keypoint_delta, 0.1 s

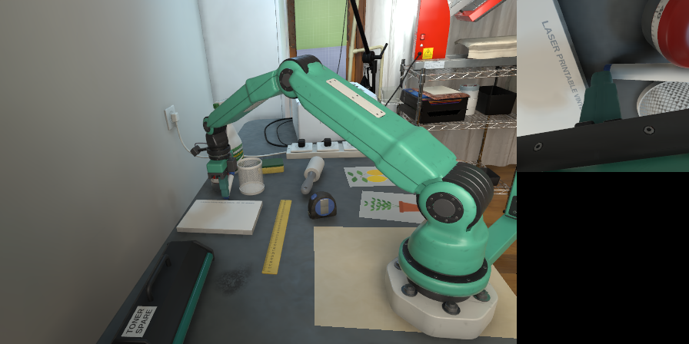R -147 460 866, 0 100 0, 21 0 98, 0. Camera 490, -4 42 91, 100 9 0

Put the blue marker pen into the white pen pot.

R501504502501500500501500500
